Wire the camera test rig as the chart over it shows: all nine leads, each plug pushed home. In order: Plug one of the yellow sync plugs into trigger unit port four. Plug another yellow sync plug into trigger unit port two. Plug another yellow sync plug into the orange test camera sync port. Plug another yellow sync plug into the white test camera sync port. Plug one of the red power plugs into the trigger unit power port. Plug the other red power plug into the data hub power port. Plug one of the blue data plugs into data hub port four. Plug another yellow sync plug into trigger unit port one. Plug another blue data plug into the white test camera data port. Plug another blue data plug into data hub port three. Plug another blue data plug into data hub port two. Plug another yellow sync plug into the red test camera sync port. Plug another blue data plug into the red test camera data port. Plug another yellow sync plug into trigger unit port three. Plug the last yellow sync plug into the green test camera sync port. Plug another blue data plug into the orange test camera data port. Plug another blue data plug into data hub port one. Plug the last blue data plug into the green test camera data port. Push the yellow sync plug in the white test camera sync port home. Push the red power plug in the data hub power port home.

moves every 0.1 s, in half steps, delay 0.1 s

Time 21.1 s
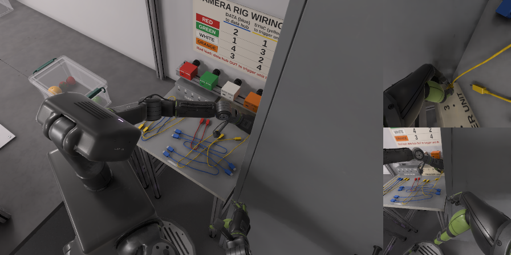C555 R528741326456578545571500570096t515488623i521606624m504606625r487607622l472604602e534678216 L570761430537580547421500562000t519462624i516441625m507455563r490457556l478459551e460712422

hold
Lt503469485i506531484
hold
Lt502476490i504524490
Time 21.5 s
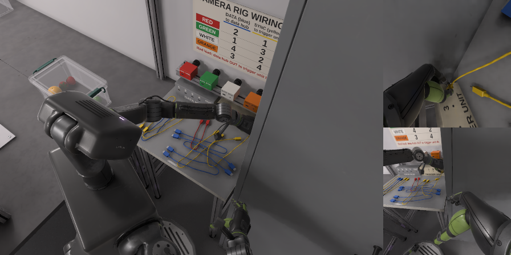C555 R528741327456578544571500570096t515488623i521606624m504606625r487607622l472604602e534678217 L569761430535579550418500557000t517462624i516442625m507455563r490457556l478459551e460714422

Lt500492497i501508497
Lt500501500i500499500
Lt499503500i499497500
Lt500504500i500495500
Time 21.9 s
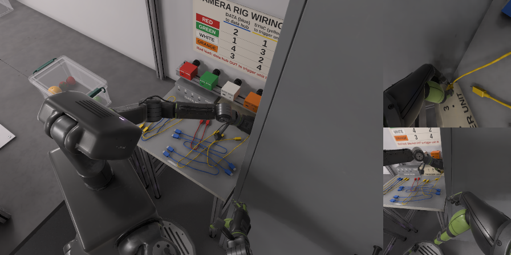C555 R529741327456578544571500570096t515488623i521606624m504606625r487607622l472604602e534678216 L570761430535579550418500557001t518464624i516440625m507455563r490457556l478459551e460713422

Lt498507500i499494500m500502503r500502503l500501502
Lm500501507r500501503l501502505
Lt498503500i499499500m500501505r500502506l500501504
L496496498t499501500m500500503r500501503
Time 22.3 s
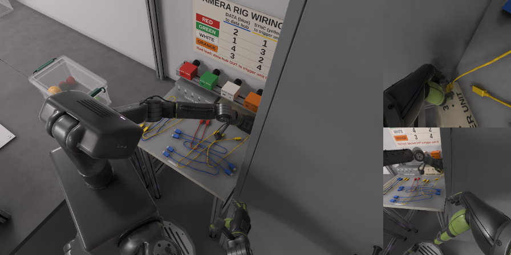C555 R529741327455578544571500570096t515488623i521606624m504606625r487607622l472604602e534678216 L570762430535579550418500557010t516471624i515434626m507457568r490458559l478460554e460714422

L493492493m500500502r500500502l500500502
L487486485r500500502
L473478472500504500500i500501500m500500502
L459470463500510500500m500500502r500500502l501500502
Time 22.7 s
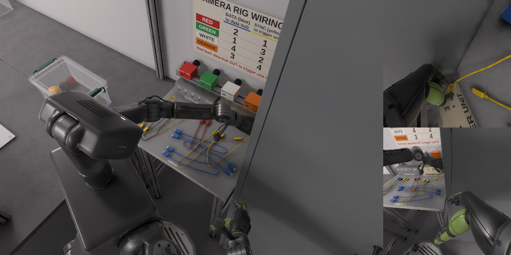C555 R529741327455578544571500570096t515488623i521606624m504606625r487607622l472604602e534678216 L568760428535579550418500557010t515471624i515435625m507457570r490459562l478460557e458714422

L443464457500516500500m500500502r500500502e450492533
L427466458500522500500m499500502r500500502
L417474480498522501500m499500502l500500501
L414484506498518501500m500500502r500501501
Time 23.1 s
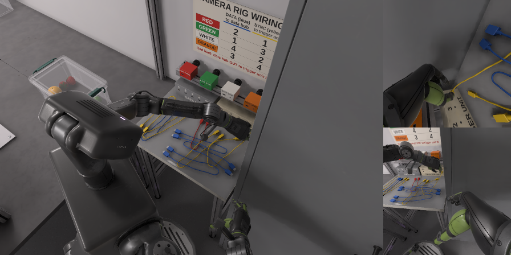C555 R529741327456578544571500570096t515488623i521606624m504606625r487607622l472604602e534678216 L555753419541579545426500568010t515471624i515435626m506457572r490459565l479460559e447713428

L416498530498514501500m500499502r500501501
L420512539498514501500
L436532535498514501500
L457548525500512500500
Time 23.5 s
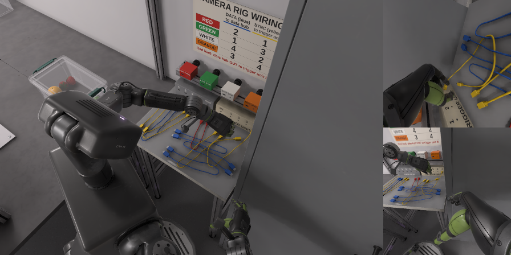C555 R528741327456578544571500570096t515488623i521606624m504606625r487607622l472604602e534678216 L540753424545579541433500574010t515471624i515435626m506457574r490460566l478461559e430708436

L474544516500510500500
L484532509500508500500
L493516505
hold
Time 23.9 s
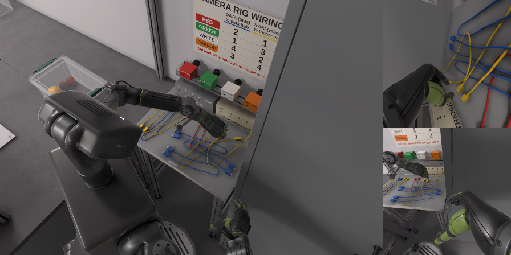C555 R529741327456578544571500570096t515488623i521606624m504606625r487607622l472604602e534678216 L533762427548579537439500580010t515471624i515436626m506456574r490460566l478461559e424707437

hold
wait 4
L498498497
hold
hold
